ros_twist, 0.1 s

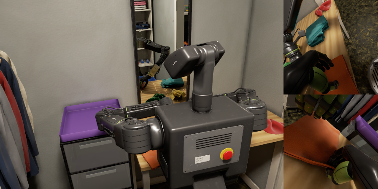R 481 -96 817, -1 10 -100, -12 99 10, 10, tips 16 40 121, 21 64 125, 4 65 124, -13 65 122, -28 67 109. L 329 -55 908, -5 13 -99, -34 93 14, 39, tips 15 -20 125, 21 -74 125, 4 -74 125, -12 -74 122, -28 -77 109. Base. Camera -564 313 1580, 90 -18 -40, -22 -97 -6

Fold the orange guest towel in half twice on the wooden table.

right_twist: {linear: {x: 0.004, y: 0.009, z: 0.001}, angular: {x: 0.00, y: 0.00, z: 0.00}}
right_gripper: {position: 0.000}
right_thumb: {thumb_x: 0.003, thumb_y: 0.014, thumb_z: -0.003}
right_index: {index_x: 0.000, index_y: -0.024, index_z: -0.012}
right_middle: {middle_x: 0.000, middle_y: 0.000, middle_z: 0.000}
right_ring: {ring_x: 0.000, ring_y: -0.012, ring_z: 0.000}
right_little: {little_x: 0.000, little_y: -0.012, little_z: 0.000}
left_twist: {linear: {x: 0.000, y: 0.000, z: 0.000}, angular: {x: 0.00, y: 0.00, z: 0.00}}
left_gripper: {position: 0.039}
left_thumb: {thumb_x: 0.000, thumb_y: 0.000, thumb_z: 0.000}
left_index: {index_x: 0.000, index_y: 0.000, index_z: 0.000}
left_middle: {middle_x: 0.000, middle_y: 0.000, middle_z: 0.000}
left_ring: {ring_x: 0.000, ring_y: 0.000, ring_z: 0.000}
left_little: {little_x: 0.000, little_y: 0.000, little_z: 0.000}
cmd_vel: {linear: {x: 0.000, y: 0.000}, angular: {z: 0.00}}
